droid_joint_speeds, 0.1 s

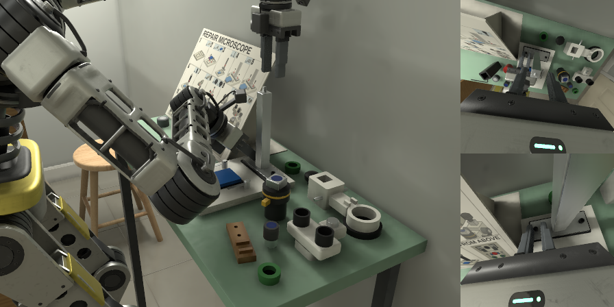R joints 38 26 -70 110 3 -80 68, 474 -52 46, 71 6 -70, 9 -100 0, 15. L joints 103 -13 -96 44 -75 93 -119, 505 -90 251, 0 0 -100, 8 -100 0, 40. Torso joints 405. Base. Camera 78 -847 484, 36 82 -44, 92 -40 -1

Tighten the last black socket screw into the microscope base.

[0.02, -0.04, 0.01, -0.07, 0.01, 0.02, -0.02, 0.88, 0.00, 0.00, 0.00, -0.01, 0.00, 0.00, -0.01, 0.64, 0.000, 0.000, 0.000, 0.00]
